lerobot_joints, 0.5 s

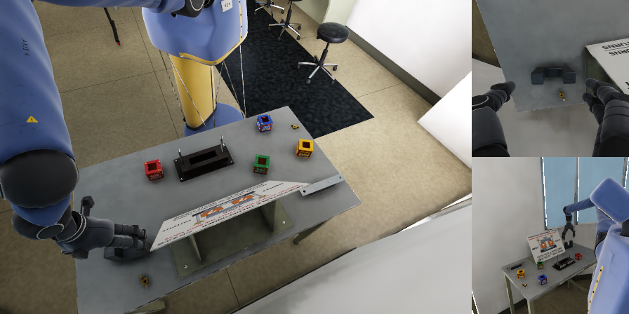R joints 6 114 -37 74 -66 31 31, 395 -1051 144, 0 -1 -100, 77 64 -1, 129, tips 0 -77 176, 15 75 178, -15 75 178. Torso joints 604. Base. Camera 728 -991 783, -25 48 -84, 86 50 3
{"j1.pos": 5.9, "j2.pos": 114.1, "j3.pos": -37.4, "j4.pos": 74.0, "j5.pos": -66.3, "j6.pos": 30.7, "j7.pos": 31.4, "grip.pos": 85, "thumb_x.pos": 0.0, "thumb_y.pos": -76.8, "thumb_z.pos": 176.3, "index_x.pos": 15.2, "index_y.pos": 74.9, "index_z.pos": 177.9, "middle_x.pos": -15.2, "middle_y.pos": 74.9, "middle_z.pos": 178.0, "t1.pos": 604.5, "forward.pos": 0.0, "left.pos": 0.0, "turn_left.pos": 0.0}

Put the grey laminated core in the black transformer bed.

{"j1.pos": 7.3, "j2.pos": 111.2, "j3.pos": -40.0, "j4.pos": 75.8, "j5.pos": -63.5, "j6.pos": 27.7, "j7.pos": 32.3, "grip.pos": 85, "thumb_x.pos": 0.0, "thumb_y.pos": -76.8, "thumb_z.pos": 176.0, "index_x.pos": 15.2, "index_y.pos": 75.6, "index_z.pos": 177.8, "middle_x.pos": -15.2, "middle_y.pos": 75.5, "middle_z.pos": 177.8, "t1.pos": 604.6, "forward.pos": 0.0, "left.pos": 0.0, "turn_left.pos": 0.0}
